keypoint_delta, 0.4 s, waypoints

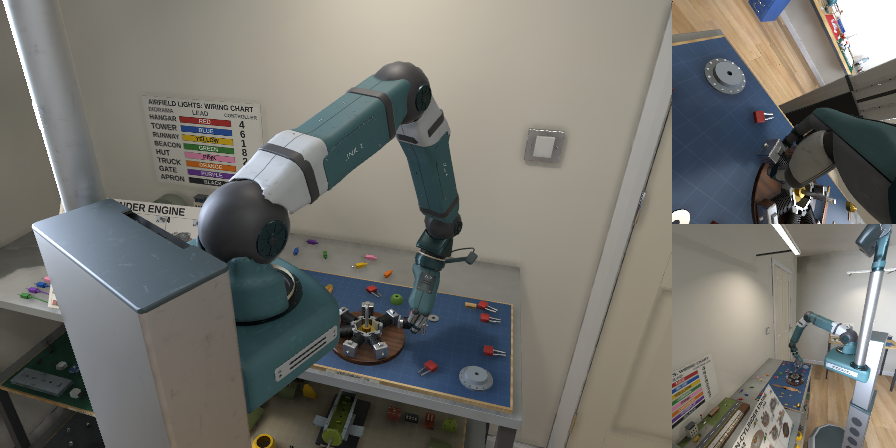R 171 712 878, -15 95 27, -32 21 -92, 10, tips 15 29 124, 17 65 126, 7 44 64. Base. Camera 794, 0 47 89, 100 1 0

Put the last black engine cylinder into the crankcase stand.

R454500513500506482507501501t502522493i503477492m500501499 B500500500
